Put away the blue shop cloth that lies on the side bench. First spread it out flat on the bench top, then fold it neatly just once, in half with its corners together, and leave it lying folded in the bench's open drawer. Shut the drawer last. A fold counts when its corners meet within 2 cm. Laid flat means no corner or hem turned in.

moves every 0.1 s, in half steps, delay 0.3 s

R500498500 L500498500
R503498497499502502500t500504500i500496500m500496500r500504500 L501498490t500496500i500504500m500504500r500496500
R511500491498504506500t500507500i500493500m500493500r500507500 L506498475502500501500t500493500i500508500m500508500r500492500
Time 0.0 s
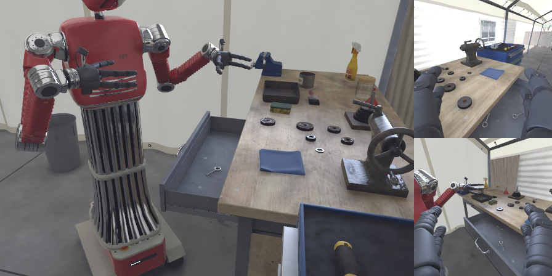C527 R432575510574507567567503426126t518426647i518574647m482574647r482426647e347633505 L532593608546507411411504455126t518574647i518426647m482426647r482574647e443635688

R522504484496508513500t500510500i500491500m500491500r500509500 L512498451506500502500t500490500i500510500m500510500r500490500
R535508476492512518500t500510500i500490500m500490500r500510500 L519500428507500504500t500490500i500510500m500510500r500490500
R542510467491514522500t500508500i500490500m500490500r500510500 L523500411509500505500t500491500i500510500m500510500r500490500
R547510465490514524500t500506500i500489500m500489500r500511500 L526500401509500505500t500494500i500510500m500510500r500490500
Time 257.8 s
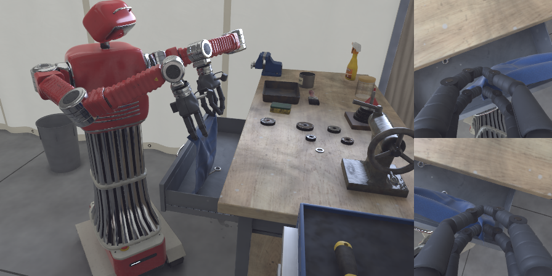C527 R496622496534594503508500400000t518496647i518506648m482506648r482490648e400598494 L511621544528594480442500418000t518504648i518494649m482492647r482506647e531570629

R475486507 L470486509
R470492507 L465492510
R468496507 L465496510
R473500506 L472500510
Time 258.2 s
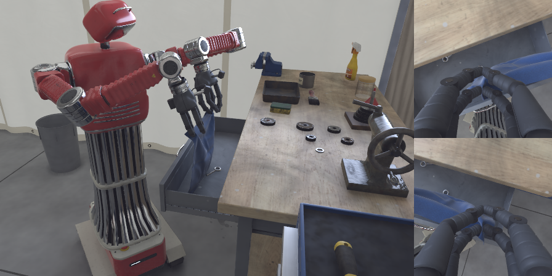C527 R494619497534594503508500400000t518496647i518506648m482506648r482490648e399597493 L507618545528594480442500418000t518504648i518494649m482492647r482506647e531568628

R482506505 L481506507e497490497
R499510502 L499510502e499498502
R516510497 L518510497
R527510496 L529510495
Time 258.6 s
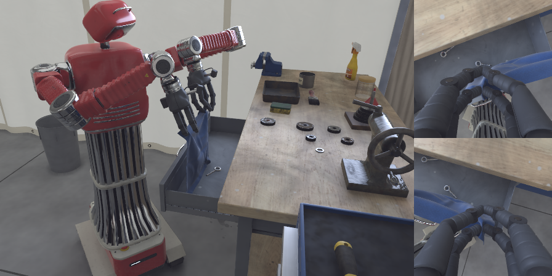C527 R488619498534594503508500400000t518496647i518506648m482506648r482490648e395600489 L501619546528594480442500418000t518504648i518494649m482492647r482506647e530567626

R532510493 L533512494
R534512492 L535514495
R538516491 L535518495
R540524492 L538526493
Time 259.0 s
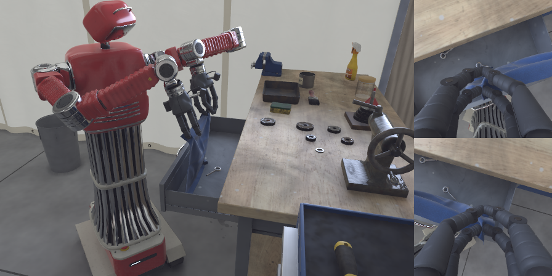C527 R492622497534594503508500400000t518496647i518506648m482506648r482490648e396600490 L505621545528594480442500418000t518504648i518494649m482492647r482506647e530568627

R540530492 L536532493
R541542490499498497500 L536542493
R541550490499498496500e522510522 L538552493
R541554490499500496500 L538558493
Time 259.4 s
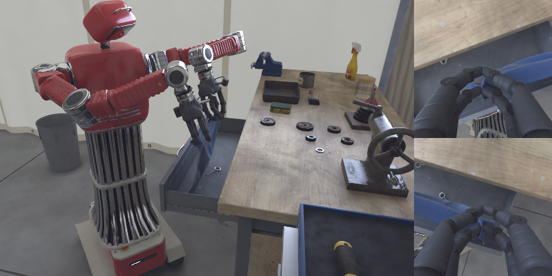C527 R500627495534594503508500400000t518496647i518506648m482506648r482490648e402600495 L513627543528594480442500418000t518504648i518494649m482492647r482506647e532572629

R538552491 L536556493
R534554492499500497500 L531556495500502500500e504520501
R527552494 L524556497e503514499
R511554497 L511556499503500503500
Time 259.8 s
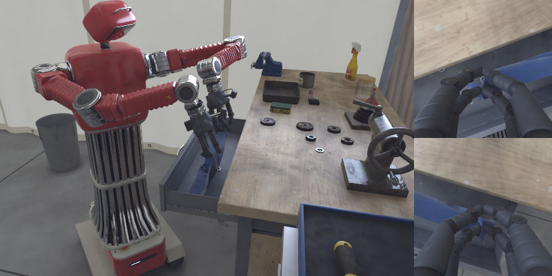C527 R509638493536593504509500400000t518496647i518506648m482506648r482490648e408601501 L521638541528594480442500418000t518504648i518494649m482492647r482506647e533577630

R499552502499500502500 L497552501504500506500
R494542500499500504500 L493542502503500505500
R493528502499500504500 L493528502501500503500
R495512503 L495514503
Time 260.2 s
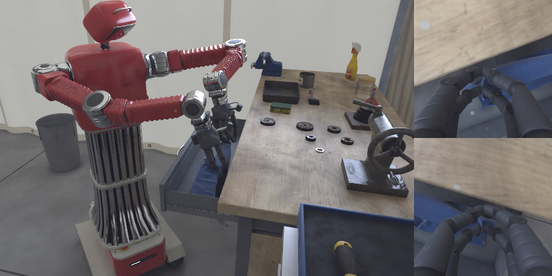C527 R513650492536593503509500400000t518496647i518506648m482506648r482490648e412605507 L525650541526595482442500418000t518504648i518494649m482492647r482506647e534581629

hold
hold
hold
hold
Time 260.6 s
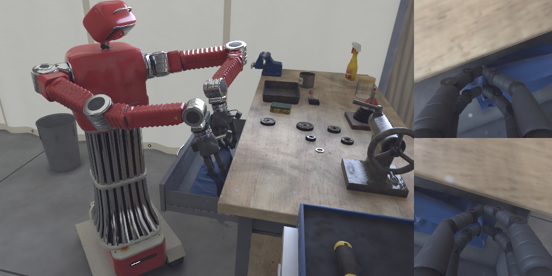C527 R512656492534594503509500400000t518496647i518506648m482506648r482490648e412608507 L524656540524595483442500418000t518504648i518494649m482492647r482506647e534583627

hold
hold
hold
hold
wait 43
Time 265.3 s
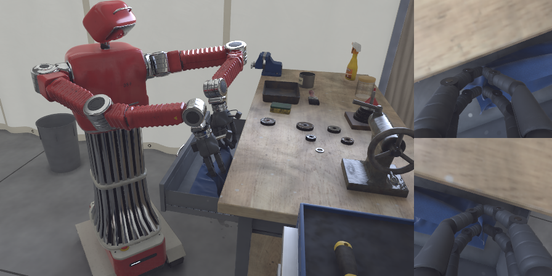C527 R512656492534594503509500400000t518496647i518506648m482506648r482490648e412608507 L524656541524595483442500418000t518504648i518494649m482492647r482506647e534583627

hold
R497482501 L497482503
R495464503 L496464505498500499500
R493444502 L494444504497500497500
R491432503500502500500 L490432505496500494500
R484428505 L483428507
R477428507e481472475 L476428509499500497500e494470504
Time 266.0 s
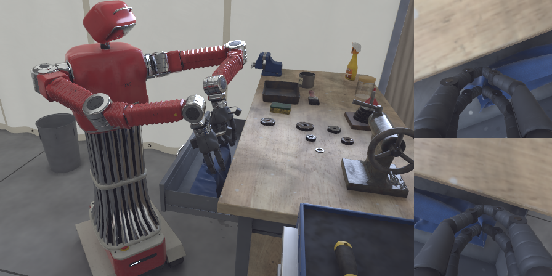C527 R512652492534594503509500400000t518496647i518506648m482506648r482490648e412607507 L523652541525595482442500418000t518504648i518494649m482492647r482506647e534582628

R468430509 L470430509
R465434510 L465434510
R466436508 L465438510
R470440507 L472440508
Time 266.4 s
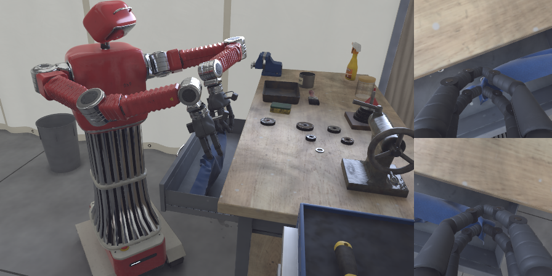C527 R508637493534594503508500400000t518496647i518506648m482506648r482490648e410602503 L520637542527594480442499418000t518504648i518494649m482492647r482506647e533578630

R491450503499500497500 L493450502
R516466497499500496500 L518466497
R536480493501500492500 L536484493
R541492490502500488500 L543492491
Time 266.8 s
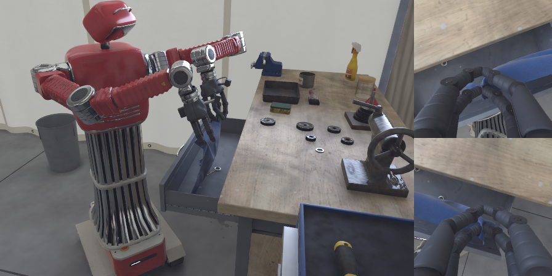C527 R502625495535594503508500400000t518496647i518506648m482506648r482490648e405598498 L513625543527594480442499418000t518504648i518494649m482492647r482506647e532573630

R541496490500500485500 L545496491e500502506
R541496490499500483500 L545498491
R543496491499500483500 L547498492
R541496490500500485500 L545498491
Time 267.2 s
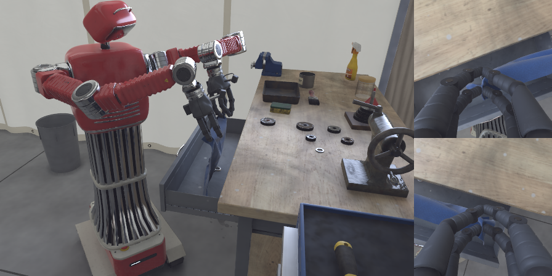C527 R509622493541591503508500400000t518496647i518506648m482506648r482490648e408594501 L521622541527594481442500418000t518504648i518494649m482492647r482506647e532572630

R537496491500500485500 L540498492
R532496493500500487500 L533498494
R516496495 L518496497
hold
